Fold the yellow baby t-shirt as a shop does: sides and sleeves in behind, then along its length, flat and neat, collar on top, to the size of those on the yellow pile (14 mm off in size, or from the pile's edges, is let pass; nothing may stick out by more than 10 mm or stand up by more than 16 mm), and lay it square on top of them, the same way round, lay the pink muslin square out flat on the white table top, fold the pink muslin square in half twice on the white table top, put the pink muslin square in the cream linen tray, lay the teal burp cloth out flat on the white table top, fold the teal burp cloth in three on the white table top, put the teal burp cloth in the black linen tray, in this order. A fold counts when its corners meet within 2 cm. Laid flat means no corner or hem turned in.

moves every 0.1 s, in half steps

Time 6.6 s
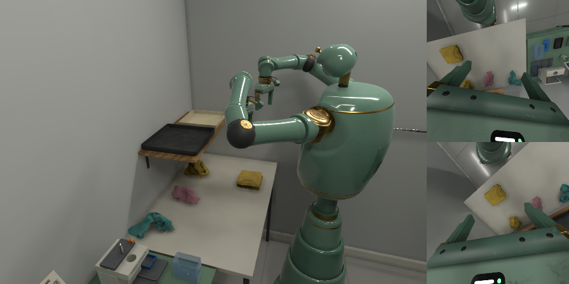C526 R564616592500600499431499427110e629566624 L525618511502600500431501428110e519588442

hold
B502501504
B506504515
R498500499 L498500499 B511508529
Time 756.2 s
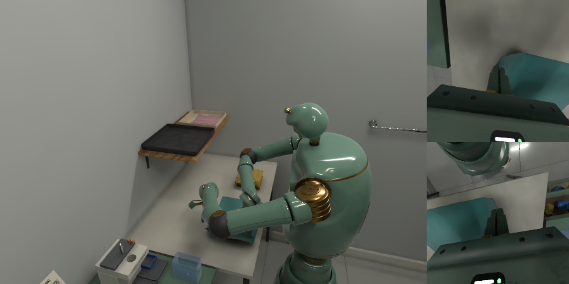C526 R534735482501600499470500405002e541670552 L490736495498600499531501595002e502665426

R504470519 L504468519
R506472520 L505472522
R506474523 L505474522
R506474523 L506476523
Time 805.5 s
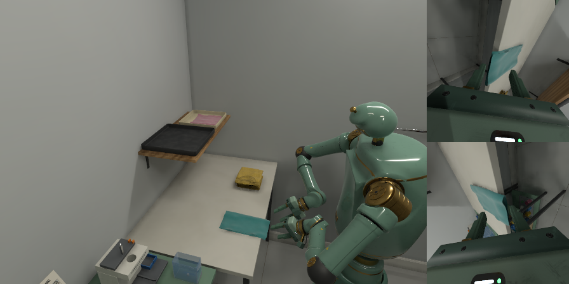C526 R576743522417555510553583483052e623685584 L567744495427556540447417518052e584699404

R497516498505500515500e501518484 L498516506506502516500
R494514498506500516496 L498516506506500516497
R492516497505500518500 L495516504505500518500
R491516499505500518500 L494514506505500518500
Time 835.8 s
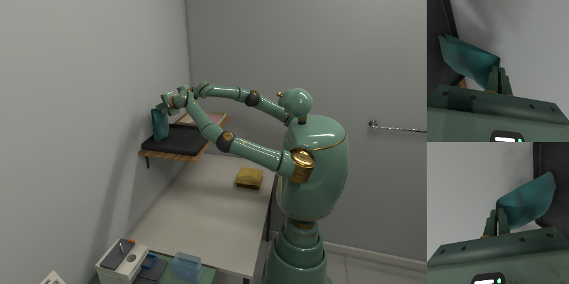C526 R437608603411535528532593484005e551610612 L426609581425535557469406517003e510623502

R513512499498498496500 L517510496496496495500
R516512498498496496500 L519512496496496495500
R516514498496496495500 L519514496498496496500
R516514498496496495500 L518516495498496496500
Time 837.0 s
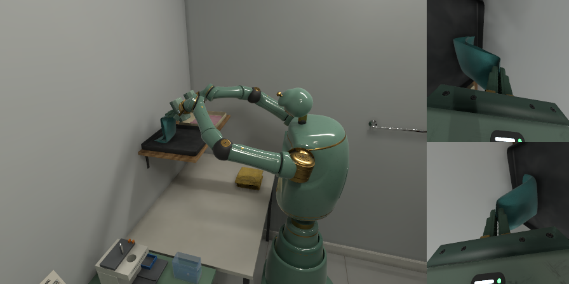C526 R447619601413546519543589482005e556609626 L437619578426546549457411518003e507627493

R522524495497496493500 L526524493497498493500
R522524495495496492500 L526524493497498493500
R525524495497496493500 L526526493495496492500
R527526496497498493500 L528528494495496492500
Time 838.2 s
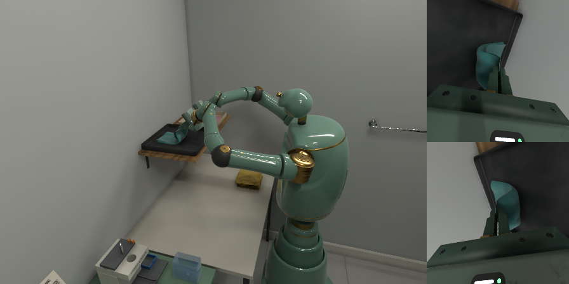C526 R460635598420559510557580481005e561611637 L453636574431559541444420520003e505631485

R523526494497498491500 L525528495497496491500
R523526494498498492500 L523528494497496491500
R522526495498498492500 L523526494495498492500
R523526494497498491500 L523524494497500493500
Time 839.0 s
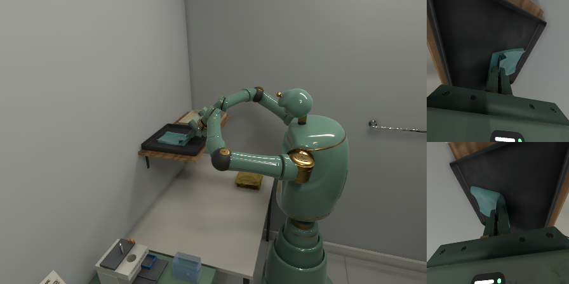C526 R470647595427569506566572479005e563612641 L463648572437569537434428522003e505633481

R517516496497500493500 L515514495497500493500
L508508498
hold
hold
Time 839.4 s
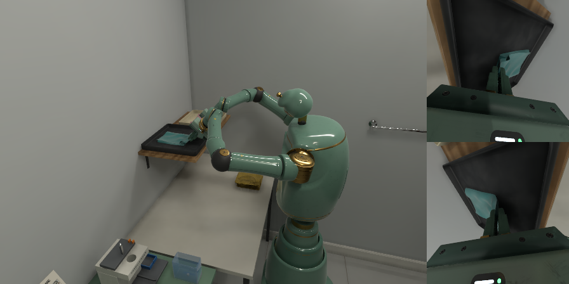C526 R472650595430571505569569478005e563613642 L465651571440571536431431523003e505633481

L501498498
R503500499
R506500499 L506498499
R507502500 L508500498
R510502499502500501500 L511500498501500503500
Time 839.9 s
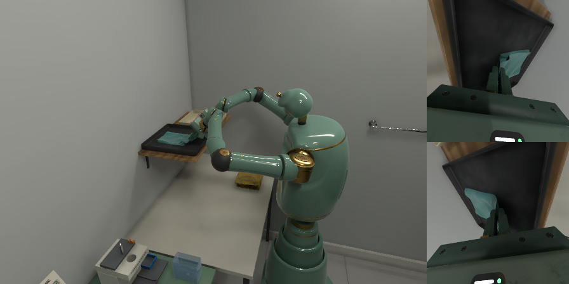C526 R473650594430571505569569478005e564613642 L466651571440571536431431523003e505633481

R511504498 L512500496
R512504496502500501500 L512500496
R510504495 L510502495
R509504497 L510502495
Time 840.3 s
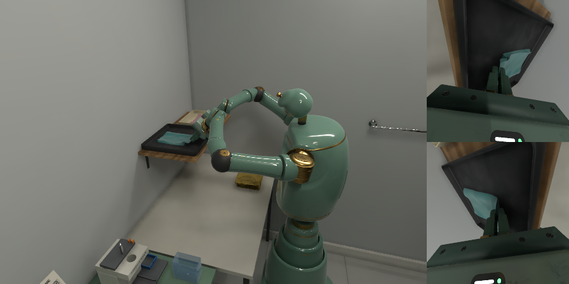C526 R475651594429570506568570479005e564613643 L468651570439570536432430522003e505633480

R509504497e504492498 L509504497
R508506498 L508504498
R508506498 L508504498
R508504498 L508504495
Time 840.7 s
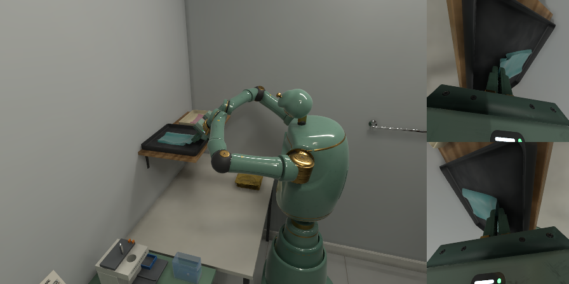C526 R476652593429570506568570479005e565612643 L470652570439570537432430522003e505633479

R508504498 L507506497
R507504497 L507506497
R506502499
hold
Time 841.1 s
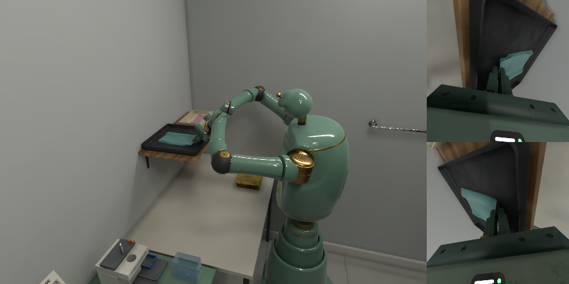C526 R478653593429570506568570479005e565612644 L471653569439570537432430522003e505634478

L503500499
hold
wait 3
R503502499 L501500498
R503504499 L503502499498500499500
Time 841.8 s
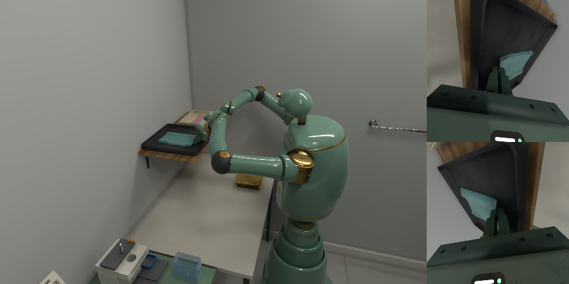C526 R478653593429570506568570479005e566612644 L471653569439571536432430523003e505634478

R503506499499502497500 L504504498
R503506499 L506506499499500497500
R504506498499500497500 L506506499499500497500
R504506498499500497500 L503506499
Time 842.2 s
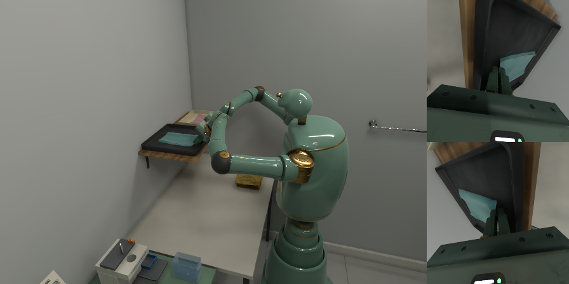C526 R478655593430572506569569478005e565612643 L472655569440572536431431523003e505634478

R503504499 L503504499498500499500
R503504499499500497500 L503504499499500497500
hold
hold
hold
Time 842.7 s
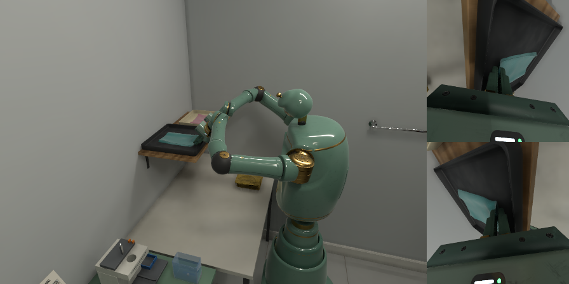C526 R479655593431572506570568478005e565612643 L472655569441572536431432523004e505634478

R500500500498500499515 L499498502500500500514
R497500501498500499510 L497496501500500500511
R496496502 L497496501
R497494501 L497494501500500500504
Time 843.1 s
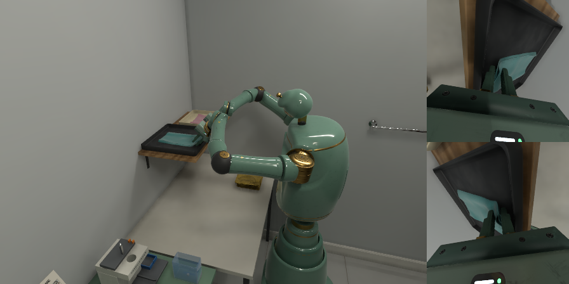C526 R478655593431573505570568478015e565612643 L471655569441572536431432523015e505634478

R497492501500500500505 L496492502
R500492500 L499492502
R503494499 L503492499
R506494499 L507492497
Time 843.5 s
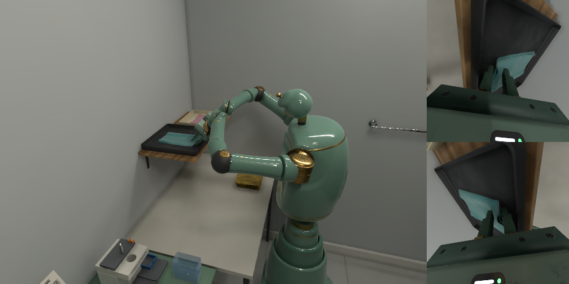C526 R478654593431573505570568478020e565612643 L471654570441572536430432523020e505633479

R510492499 L509492494
R513490499 L510492495
R513492499 L512492493
R513492499 L512492493
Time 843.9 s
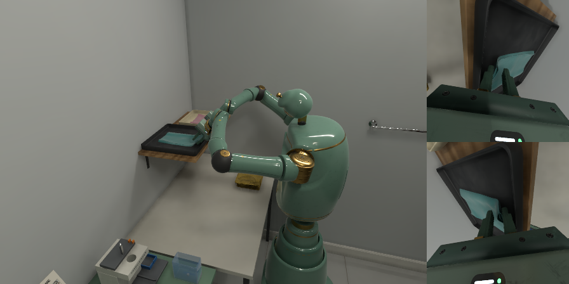C526 R480653593431572505570568478020e566611644 L473652568441572536431432523020e505632478

R514490497 L512492493
R514488497 L512490493
R514488500 L512488493
R514490500 L512488493
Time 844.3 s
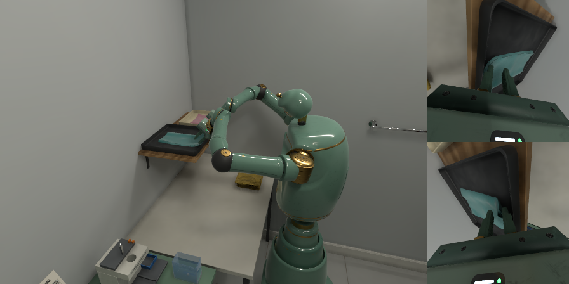C526 R483651593431572505570568478020e568609644 L475650567441572536431432523020e506631476

R512488500 L510488495
R508486498 L508486495
R508484498 L507484497
R507482500 L505482496
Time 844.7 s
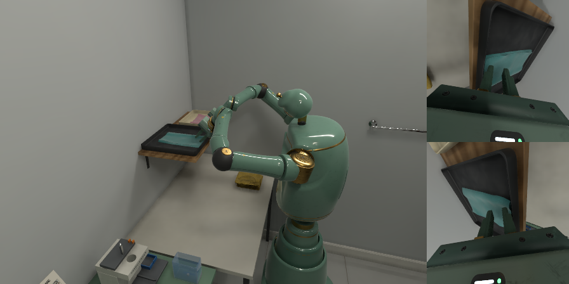C526 R484648592431573505570568478020e569608645 L476648566441572536431432523020e506629476

R504480500 L505478496
R504478500 L505478496
R503480499 L504482498
R503486499 L503486499
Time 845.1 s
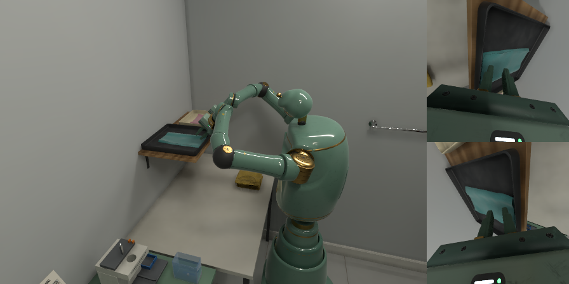C526 R485644592431573505570568478020e571606645 L477644565441572536430432523020e507626476

R503492499 L503492499
hold
hold
L500498500
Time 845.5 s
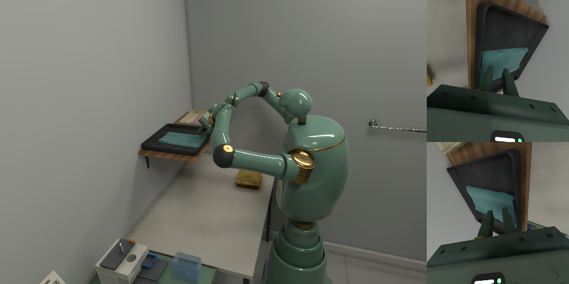C526 R485643592431573505570568478020e571606644 L477643565441572536431432523020e507626476

hold
R503498499500500500506 L503498499500500500506
R509494501 L506494494
R515486503502500501510 L511486490499500502510
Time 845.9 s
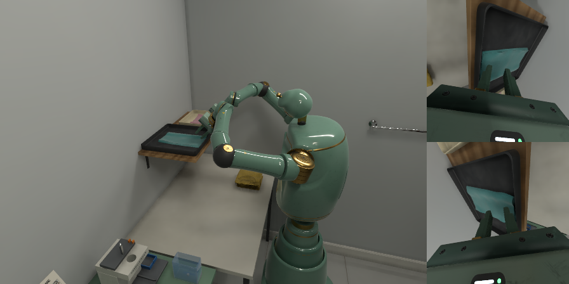C526 R486642593431573505570568478032e571605645 L478642565441572536431432523032e507625475

R521480501502500504500 L514480485500498504500
R525476502502502504507 L518476483500498504506
R527476503 L519476481
R528476504502500504506 L519476481501500503506
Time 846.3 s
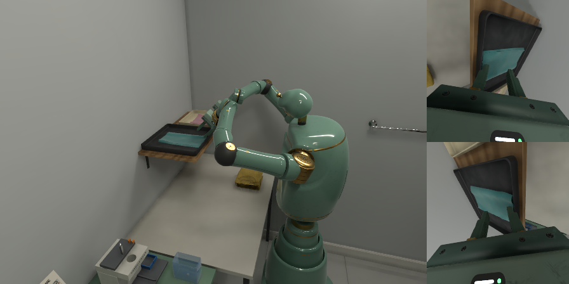C526 R491637593430571507568570478045e575603646 L481637561439571535432430523044e508622473

R530478505502500504500 L520478480501500503500
R530480505503500502506 L521480478500498504506
R533484505502502501500 L524484477
R537488505502502501505 L525488476499498502506
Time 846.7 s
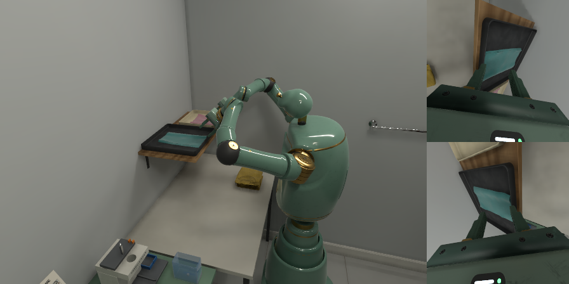C526 R498634594428569508566572479056e580600648 L486633556437569535434428522056e510618469

R541492507502502501500 L527488472499498502500
R542490508503502502506 L531490470499498502506
R544490509 L532492468498498503500
R545490508503502499506 L532492468496498502506
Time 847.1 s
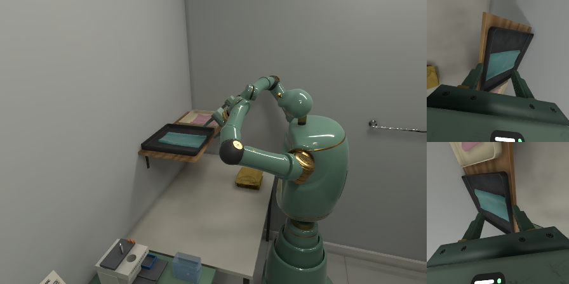C526 R507632596427568510565573479068e587598651 L493632550435568533435427522068e513615463

R545492508503504499500 L532492468497498501500
R542492508503504499506 L532494468499498502506
R539492506 L528494471499498502500
R534494506502500501506 L526494474499498502505
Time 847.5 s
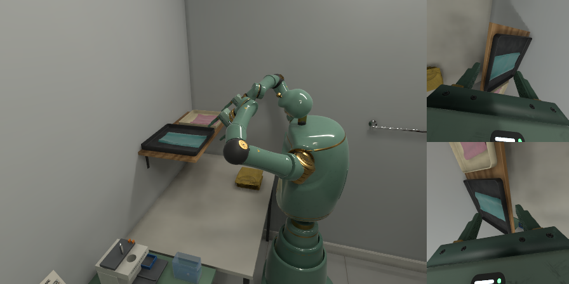C526 R516630598427568513565573479080e593596653 L499630544433567532436426522079e516611458

R529496507 L520496480
R523496505 L514498485
R512498500501502498500 L508498491
Re506490494
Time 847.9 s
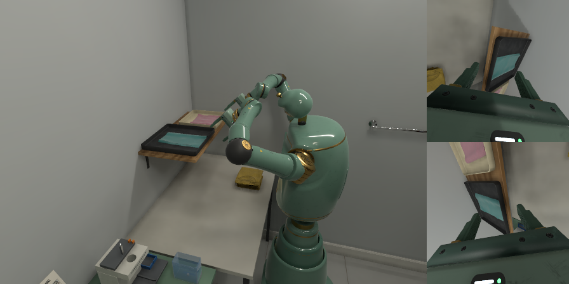C526 R520630599427567513564574480080e597596654 L501630541433567531436426522079e518610455

hold
hold
R502500501
hold
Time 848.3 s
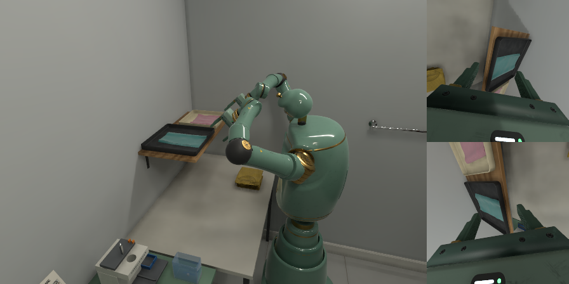C526 R520630599428567514565574480080e597595653 L501630541433567531436426522079e518610455

hold
hold
hold
hold
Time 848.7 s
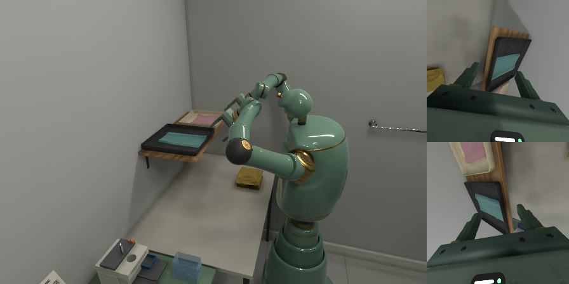C526 R520630599428568514565574480080e597595653 L501630541433567531436426522079e518610455

hold
hold
